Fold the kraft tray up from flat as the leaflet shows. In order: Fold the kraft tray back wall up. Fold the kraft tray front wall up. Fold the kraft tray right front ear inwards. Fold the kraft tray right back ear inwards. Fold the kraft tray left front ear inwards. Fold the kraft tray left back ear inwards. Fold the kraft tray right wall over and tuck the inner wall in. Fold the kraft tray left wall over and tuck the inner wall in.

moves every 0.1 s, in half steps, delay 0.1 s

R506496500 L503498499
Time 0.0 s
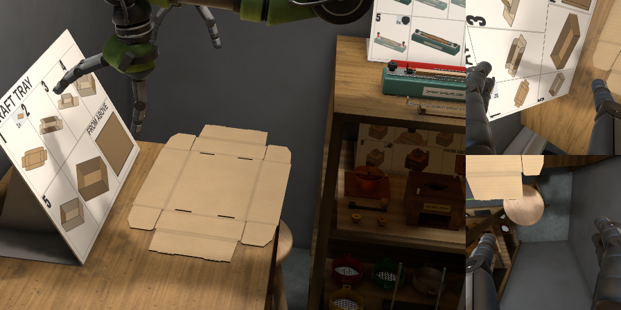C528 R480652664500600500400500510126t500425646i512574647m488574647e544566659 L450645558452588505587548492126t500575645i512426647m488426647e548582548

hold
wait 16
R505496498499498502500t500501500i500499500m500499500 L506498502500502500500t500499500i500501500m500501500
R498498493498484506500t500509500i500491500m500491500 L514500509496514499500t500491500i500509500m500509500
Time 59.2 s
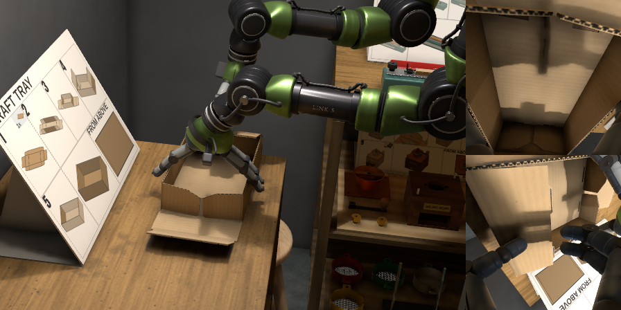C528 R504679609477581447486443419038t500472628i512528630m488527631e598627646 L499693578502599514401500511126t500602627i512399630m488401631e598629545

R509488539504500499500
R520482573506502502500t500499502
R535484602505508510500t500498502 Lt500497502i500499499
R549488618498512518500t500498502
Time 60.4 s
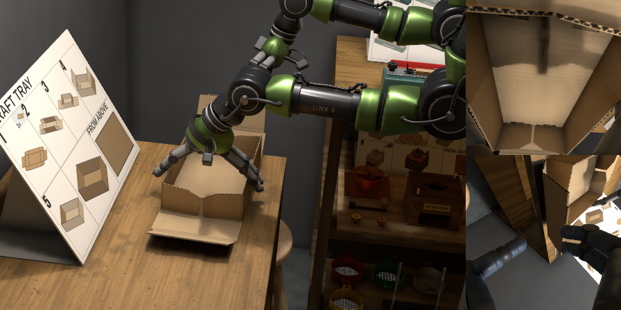C528 R519676648454568443488432428040t500471630i512528630m488527631e626630651 L499693578502599514401500511126t500601628i512400630m488403632e598629545

hold
R501500498
hold
R498506493502500501500t500505500i500495500m500495500
R494516483
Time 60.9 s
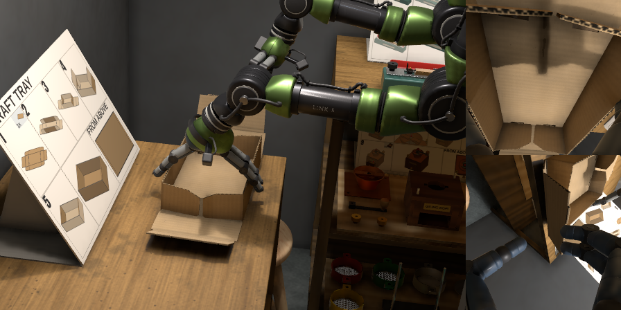C528 R519676648454568443487431428039t500471630i512528630m488527631e627630651 L499693578502599514401500511126t500601628i512400630m488403632e598629545

R492536476t500505500m500495500
R493560478t500502499i500499500m500499500
R493566472t500507497i500496499m500495498
R493554461t500502499i500499500m500498500
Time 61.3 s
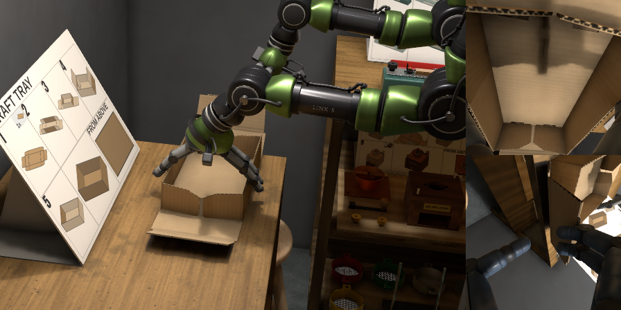C528 R517683644454568443488432428030t500476629i512523630m488523631e626630651 L499693578502599514401500511126t500601628i512400630m488403632e598629545

R490524445t500506498i500496499m500496499
R489492436t500498502i500500501m500501501
R488474428i500500501
R486472416
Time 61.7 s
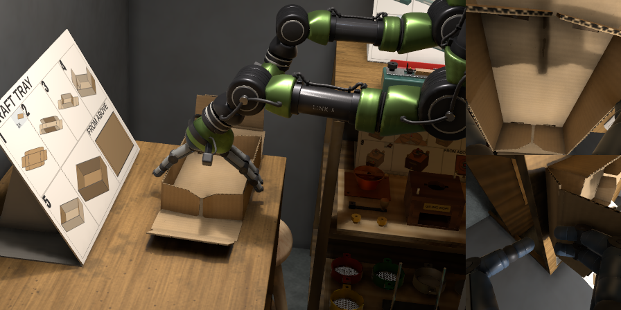C528 R516687635454568443487432428023t500480628i512520630m488520630e625630652 L499693578502599514401500511126t500601628i512400630m488403632e598629545

R485484407
R486502403
R490514422
R493518455i500501501
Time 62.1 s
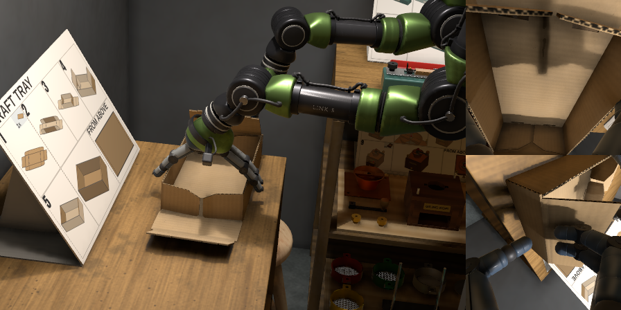C528 R513685620454568444487432428025t500478630i512519629m488521631e622630652 L499693578502599514401500511126t500601628i512400630m488403632e598629545

R498520482507500498500i500504503
R500522494523500496500i500505504
R498524493534500493500
R498526493543500492500i500504505
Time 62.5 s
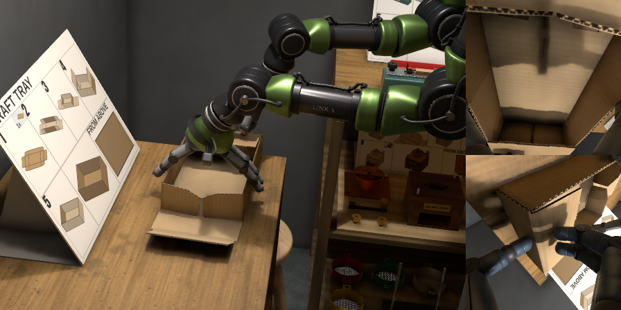C528 R513687616455572448487437424027t500477630i512521629m488521631e620630651 L499693578501599514401500511126t500601628i512400630m488403632e598629545

R498526495546500491500
R499526497546500491500t500501500
R499526497545500493500i500497501
R501524498541500494500i500496500
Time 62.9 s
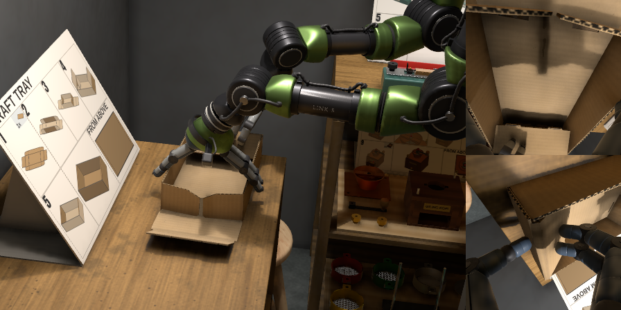C528 R512691616458585468484459410029t500477630i512526633m488521631e614630649 L499693578502599514401500511126t500601628i512400630m488403632e598629545

R501524498538500495500t500501499i500494499
R501522498534500493500i500494499
R500524500534500493500i500493498
R502528501534500493500t500501500i500494498
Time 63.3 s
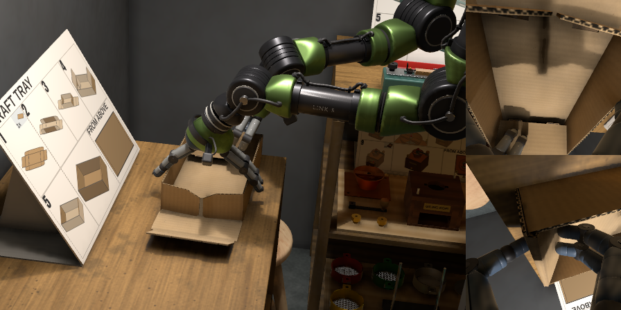C528 R512694616461591487483479404028t500477629i512524632m488521631e608629645 L499693578501599514401500511126t500601628i512400630m488402632e598629545

R502526501528500493500i500494498
R502518501518500496500
hold
R501506503t500502500i500497499
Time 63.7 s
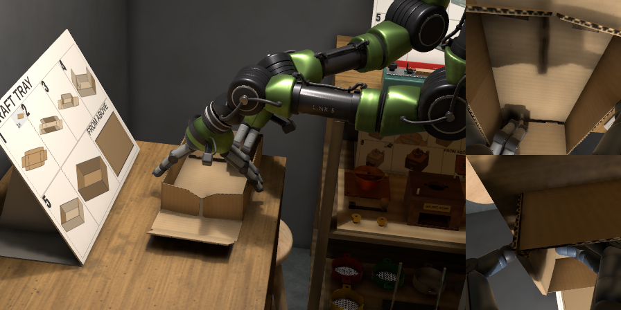C528 R512697616464593501483494402027t500477629i512520631m488521631e603627641 L499693578501599514401500511126t500601628i512400630m488402632e598629545

hold
Ri500498499
Rt500503500
Rt500501500m500496500 Lt500499501m500503503
R502504505i500499500m500495500 Lm500501501
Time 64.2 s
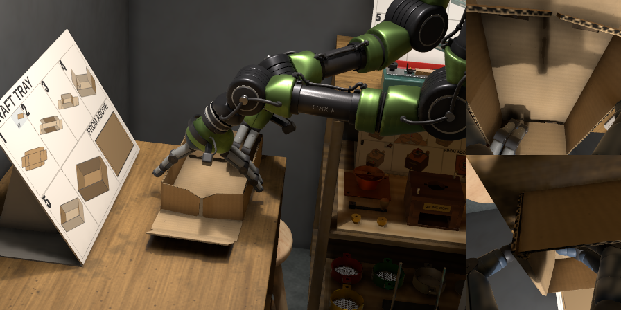C528 R512697616464593502483495402027t500477629i512520630m488521631e602627641 L499693578501599514401500511126t500601628i512400630m488402632e598629545

R502506507498500499500t500499500i500500501m500495500 Lt500501500i500499500m500499500
R504506508m500495500 Lt500501499i500498498m500499499
R503506510t500501500m500499500 Lm500499499
R505506510498500499500t500507497i500495498m500495498
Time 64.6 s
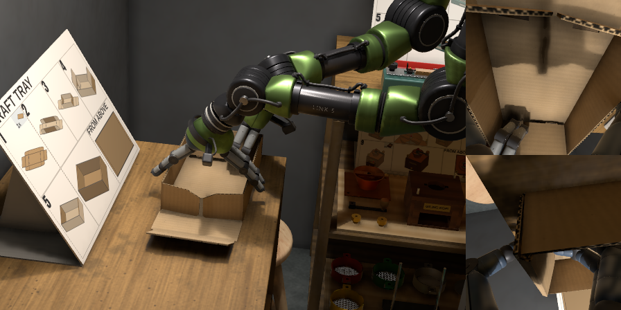C528 R512698616464593501483494402025t500476630i512520631m488517631e603627641 L499694578502599514401500511126t500605625i512398628m488399630e598629545

Rt500514493i500490495m500491495 L504504499i500499499
R504504508t500517489i500487493m500487493 L503478499
Rt500512492i500490495m500489494 L501446498i500498498m500499499
Rt500511495i500492497m500489496 L500416500i500498498
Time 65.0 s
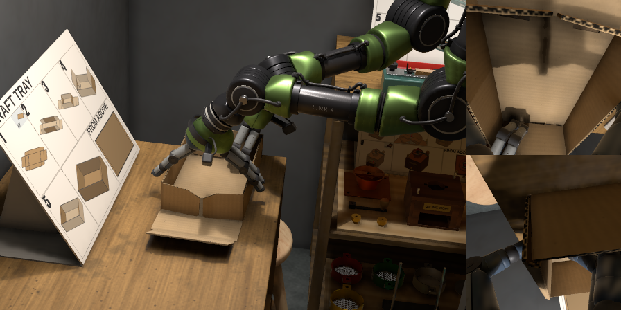C528 R513699618464593500483494402010t500485625i512513628m488512628e603628642 L499693578502599514401501512126t500603627i512399629m488400630e598629545

Rt500507499i500493499 L501408498i500498498m500497497
Ri500493498 L503434499i500498499m500497498
Rt500509497i500491496m500490496 L503466499
Ri500491495m500489495
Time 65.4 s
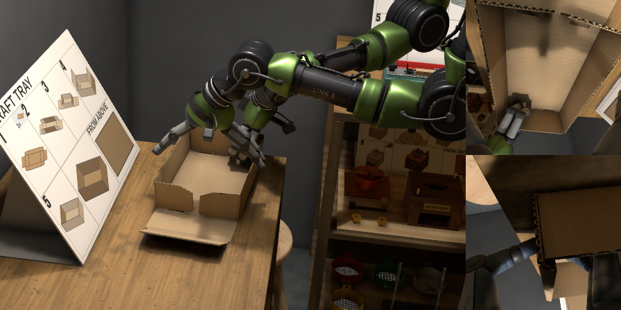C528 R513699618464593500483494402004t500489625i512510628m488509629e604628642 L499680577502599514401500511126t500602628i512399629m488401631e599629545

Ri500490495
Rt500510495i500490494m500488494
hold
hold
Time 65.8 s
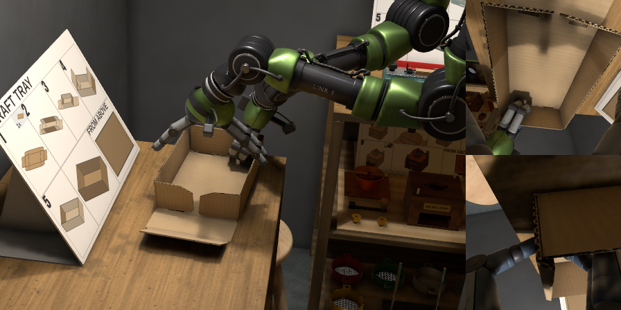C528 R513699618464593500483494402004t500489626i512509628m488509629e604628642 L499679577502599514401501511126t500602628i512397629m488398628e598629545

hold
R504498501i500489493 L504498499
hold
hold
hold
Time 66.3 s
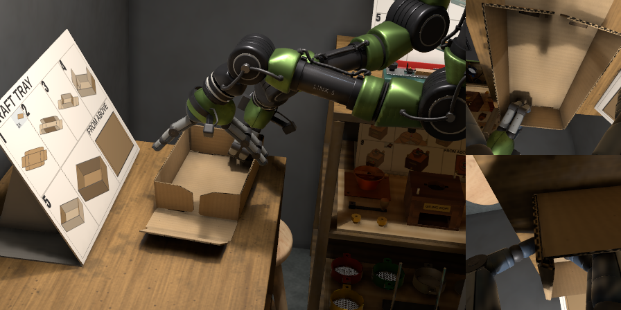C528 R513699618464593500483494402003t500489626i512509628m488509630e604628642 L499678577502599514401500511126t500602628i512397629m488398628e599629545

hold
Lt500497502i500504503m500504503
Lt500489509i500513510m500513510
Rt500510495i500488491m500489494 Lt500480515i500522515m500522515
Lt500477515i500524515m500524515
Lt500482510i500518510m500518510
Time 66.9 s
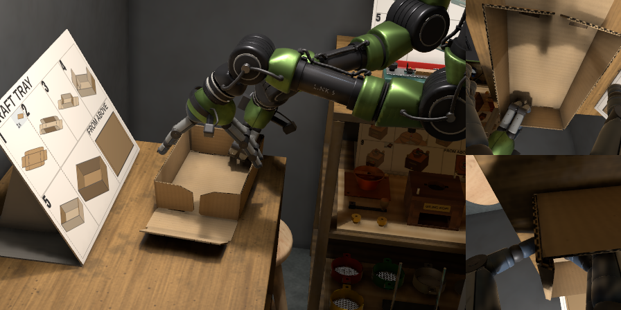C528 R513699618464593500483494402003t500488626i512509628m488509630e604628642 L499679577502599514401501511126t500589638i512412639m488412639e599629545

Lt500490505
hold
Lm500502501
L503496503500498500500t500495500i500505500m500505500
L499490515500486494500t500488500i500513500m500513500
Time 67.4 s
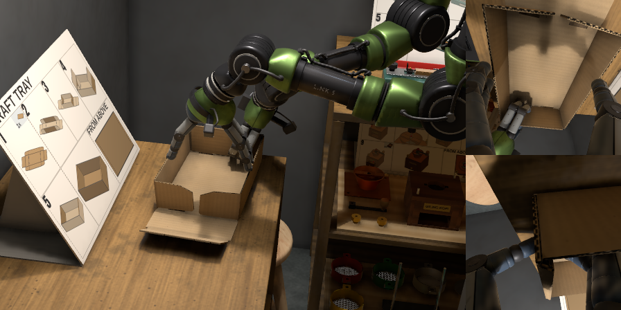C528 R513699618464593500483494402003t500488626i512509628m488509630e604628642 L499679577502599514401501511126t500575645i512425646m488425646e599629545

L495484530501474485500t500488500m500512500
Rt500510496i500488490 L493478542504464478500t500489500i500511500m500512500
R502500501 L491476548504460476500t500489500i500511500m500512500
L491474548504458476500t500489500i500512500m500512500
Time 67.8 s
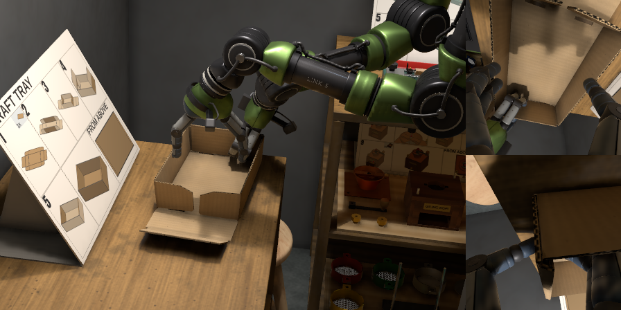C528 R513699618464593500483494402004t500488627i512509628m488509630e604628642 L498677581507599515400507499107t500563646i512438647m488439647e594628547

L492474546504458476500t500489500i500511500m500512500
L492472544504458476500t500489499i500511499m500512497
L492472544504458476500t500489495i500512494m500512493
L491476542504458476500t500488490i500512490m500513487
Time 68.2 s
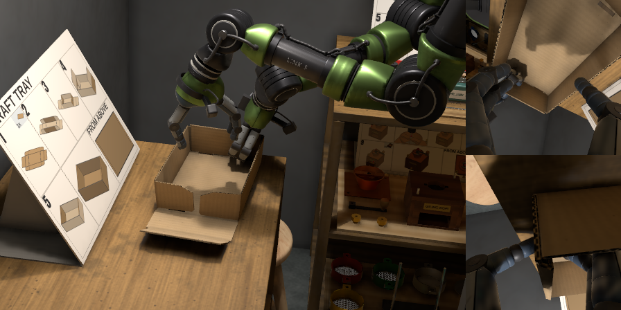C528 R513699618464593500483494402004t500488627i512509628m488509630e604628642 L497672589516596521405522475080t500550646i512451647m488453646e585626552

Ri500487489m500489495 L492480544507460475500t500486485i500513485m500512487
L494488547513462475500t500488488i500511489m500510491
L498496552520466473500t500495493i500504493m500503495
L498504557524468475500t500497497i500503498m500503498
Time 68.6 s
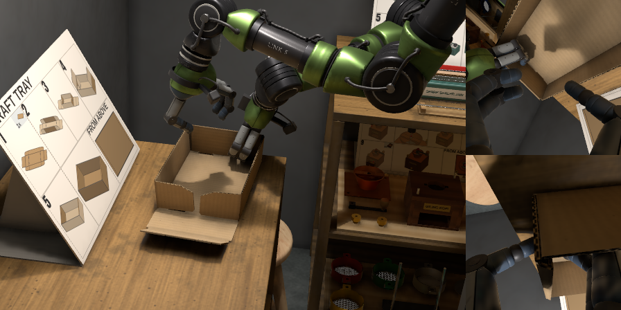C528 R513699618464593500483494402003t500488627i512509628m488508630e604628642 L495669597524592530418536455048t500533632i512468633m488469632e576622556

L500506558525468473500t500500499i500503499m500502499
L500506558526468475500t500497498i500505499m500504499
L500506558526468475500t500498500i500502500m500501500
L502506558526468475500t500496499i500502500m500502500
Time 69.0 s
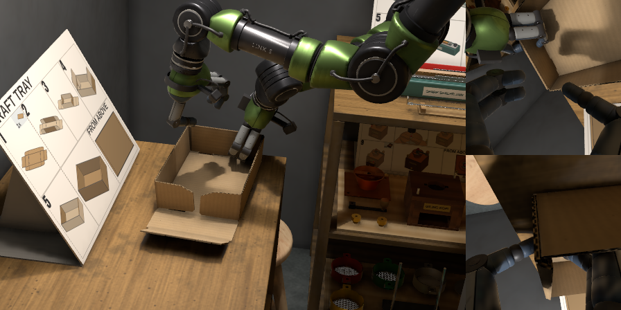C528 R513699618464593500483494402003t500488627i512509628m488508630e604628642 L495670606530584546432552448043t500531629i512471631m488472630e570619558

L501506560527468474500t500499501i500499501m500499501
Rt500509496i500487488 L501506560527468474500i500499500
L502510558526470475500m500499500
L505522557519478483500
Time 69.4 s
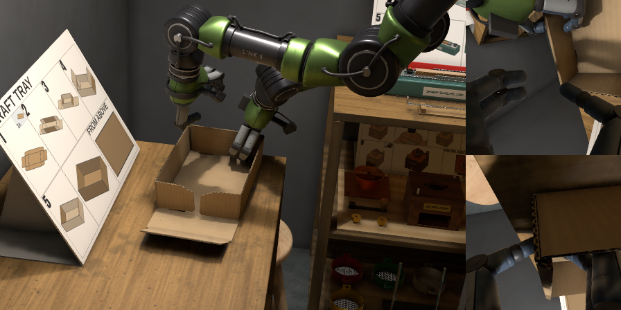C528 R513699618464593500483494402004t500488627i512509628m488508630e604628642 L495671618531569566455571447039t500528629i512473631m488473631e567617559

L510534555510486491500
L511530540
hold
hold
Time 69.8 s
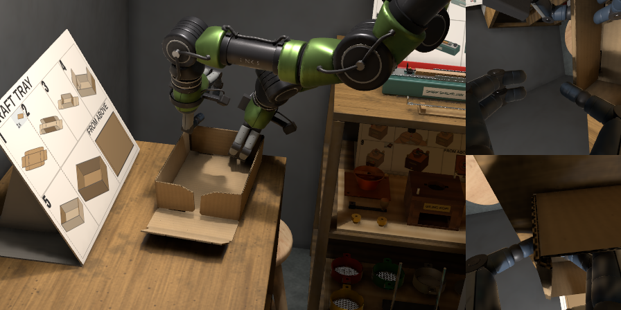C528 R513699618464593500483494402004t500488627i512509628m488508630e604628642 L496675627529561574466579449039t500529630i512472631m488472630e565615562

hold
hold
hold
Rt500508497m500491495 L503512503502504501500
Rt500506499i500489490m500492496 L503524503503506499500
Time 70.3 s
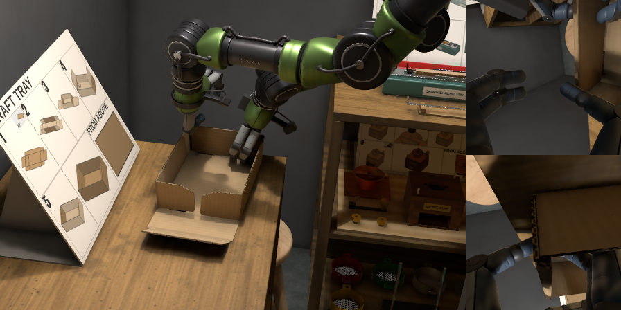C528 R513699618464593500483494402004t500488628i512509627m488508630e604628642 L496676628529561574466579448039t500529630i512472631m488472630e565616562

Rt500505499i500490491m500493496 L504532501
Ri500491493m500494497 L501530496500504500500
Rt500505499i500492494m500495497 L500530494
Rt500504499 L501532492t500506502
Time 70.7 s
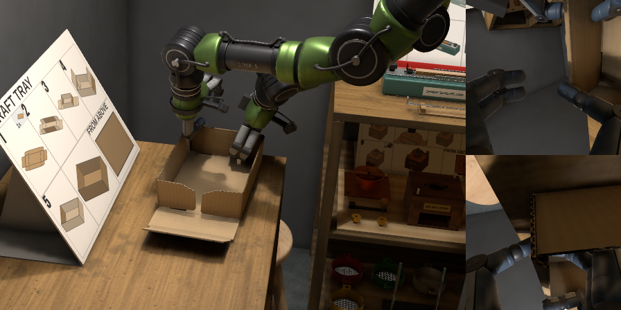C528 R513699618464593500483494402004t500487629i512508627m488508631e604628642 L496680628531560574465579450035t500524627i512472631m488472630e563614563

Ri500493494m500495497 Lt500510504
Ri500493495 L503522497t500514506
Lt500518508
L505516498t500521508
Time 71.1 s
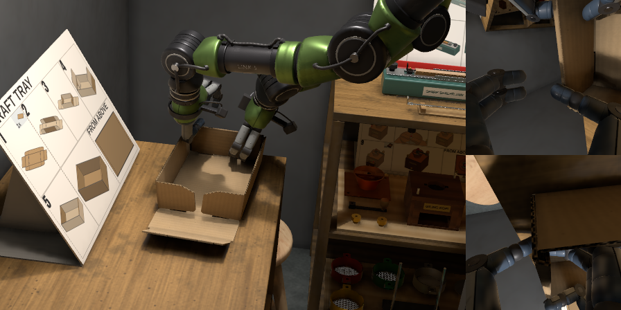C528 R513699618464593500483494402005t500487629i512509627m488508631e604628642 L495682628530561573464579450028t500517624i512472631m488472630e562613563

Ri500494495m500495497 Lt500524509
Lt500527509
Lt500529509
Lt500531509
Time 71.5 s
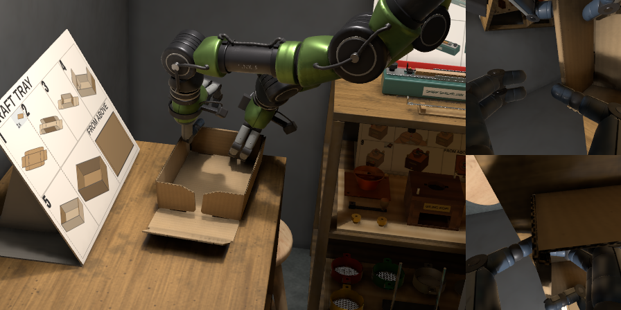C528 R513699618464593500483494402005t500487629i512509627m488509631e604628642 L495682627530561573464578449029t500518624i512472630m488472630e562613563

Rt500505499i500492495m500493496 Lt500533509
Rt500504499i500493496m500494497 Lt500534508
Ri500495497m500495497 Lt500535507
R502502501500502500500t500503499i500496498m500496497 L503524499t500535506
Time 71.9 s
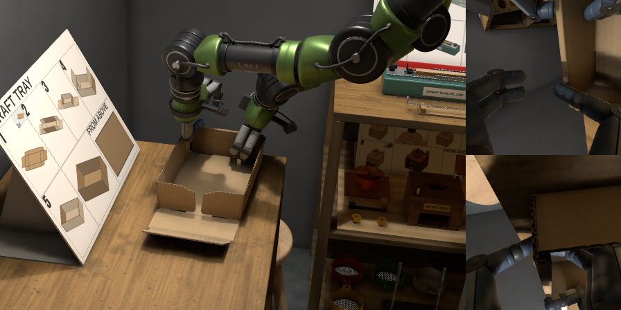C528 R513699618464593500483494402005t500487629i512509628m488509632e604628642 L496681628530561573464578449032t500521626i512472630m488472630e562613563

R500502500500504500500t500502499i500497498 L503526497t500535506
Ri500497499m500497498 Lt500535506
R500502500500504500500i500498499 L501528496
hold
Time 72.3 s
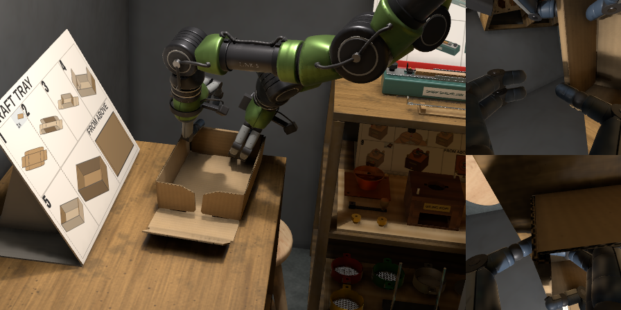C528 R513699618464593501481494402006t500487629i512509628m488509632e603628641 L496681628530562573463578449033t500523627i512472630m488472630e562613563

Rt500502500i500498499
hold
hold
Rt500503498i500497498m500496497 L503510499
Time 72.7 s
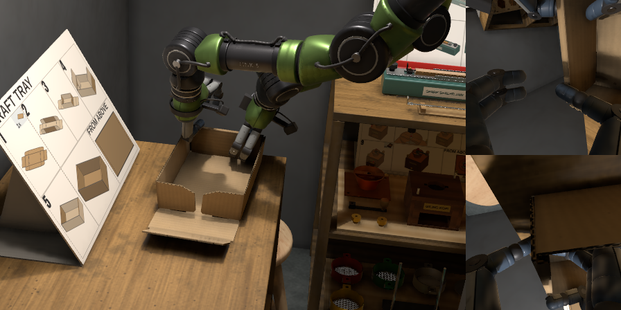C528 R513699618463593501480494402006t500486630i512510629m488510632e603628641 L496681628530562573464578449034t500523626i512472630m488472630e562613563

Rt500509495i500493496m500492495 L504494501
Rt500514491i500489494m500488492 L505484504
Rt500515490i500489493m500486491 L503484503
R501500498i500488493 L502492501
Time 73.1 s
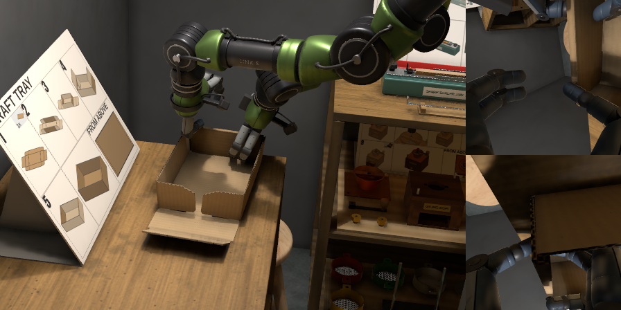C528 R513699618464593501480494402004t500488629i512509628m488509631e603628641 L496678629530562573464578449045t500535630i512472630m488472630e563614563

Rt500514491 Lt500519502
R501498498 Lt500514501
Lt500510501
Lt500507501
Lt500505501
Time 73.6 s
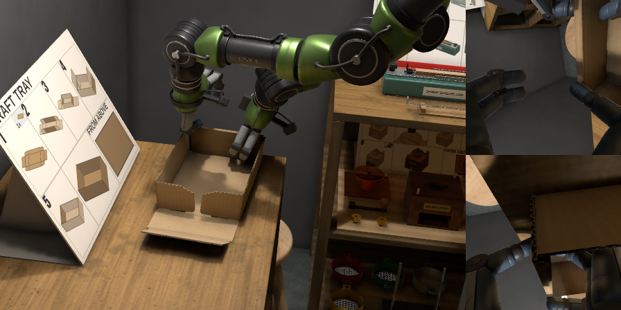C528 R513699618464593501480494402004t500488628i512509628m488509631e603628642 L496677629531561573464579450052t500541632i512472630m488472630e563614563

L503506497t500503501
Lt500501501
Lt500499501
Lt500498501
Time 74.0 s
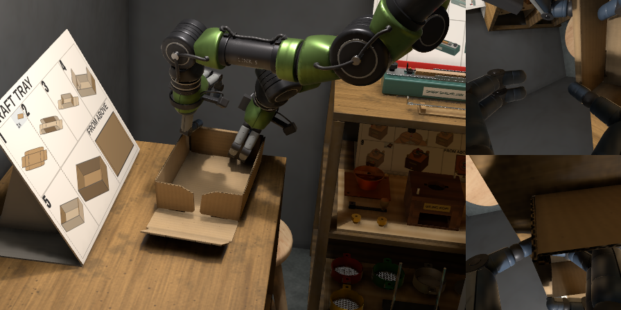C528 R513699618464593501480494402004t500488628i512509628m488509631e604628642 L496677629531561573464579450050t500539632i512472630m488472630e563614563

Lt500497500
Lt500496500
R503498499 Lt500495499
Rt500513492i500488492 Lt500495499
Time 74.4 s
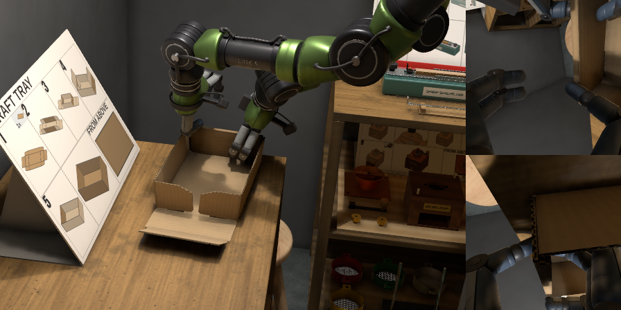C528 R513699618464593501480494402004t500488628i512509628m488509631e604628642 L496677629531560573464579450046t500535632i512472630m488472630e563614563

Lt500495498
hold
Rt500511494i500489493m500489493 L503504499
Rt500509496i500490494m500490495 L503510499500502500500
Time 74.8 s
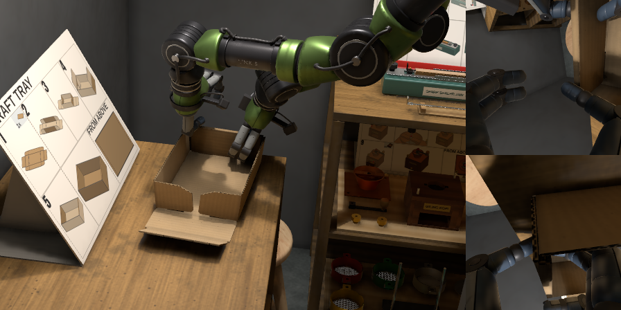C528 R513699618464593501480494402004t500488628i512509628m488509631e604628642 L496677629531560573464579450040t500530630i512472630m488472630e563614563

Rt500508496i500491494m500491495 L501516498
Rt500507497 L499518496
Ri500492495m500492495 L501522492
Rt500507497 L501526492
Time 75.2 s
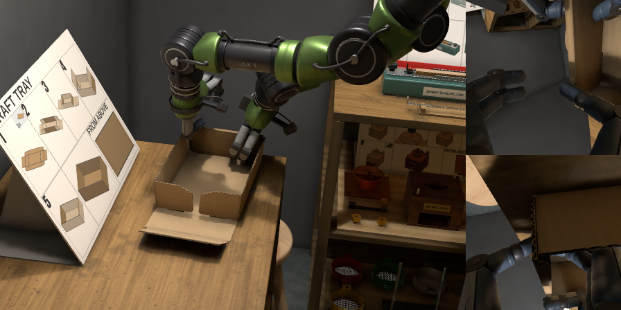C528 R513699618464593501480494402004t500488629i512509628m488509632e604628642 L496680628532560573464579451038t500527629i512472630m488472630e562614563

Rt500506497m500492496 L503526492t500505501
Ri500493495m500493496 Lt500509503
Lt500513505
Lt500515506
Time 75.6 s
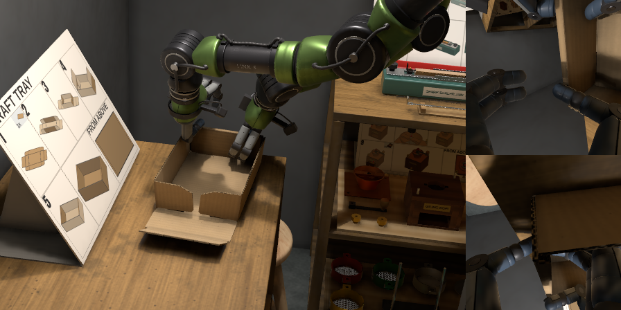C528 R513699618464593501480494402004t500487629i512509628m488509632e603628641 L495682628531561573463579450030t500519625i512472630m488472630e562613563

Lt500518507
Lt500520507
Lt500522507
Lt500524507
Rt500505498m500494496 Lt500525507
Rt500504499i500495497m500495497 L504518495t500527508
